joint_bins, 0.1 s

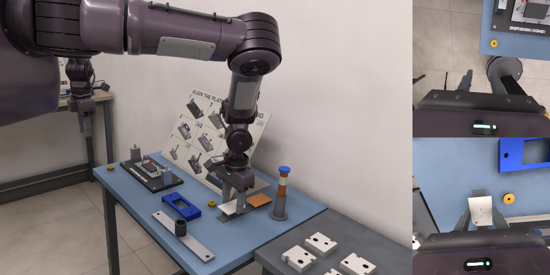R joints 84 53 -125 82 -49 1 -33, 467 -368 36, 0 0 -100, 45 89 0, 49. L joints 103 37 -127 102 -59 4 128, 466 190 152, 0 0 -100, -41 -91 0, 40. Torso joints 889. Base. Camera -319 -656 565, 84 41 -36, 45 -89 4

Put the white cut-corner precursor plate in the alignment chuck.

134 125 130 136 121 126 126 100 128 128 128 128 128 128 128 93 128 128 128 128
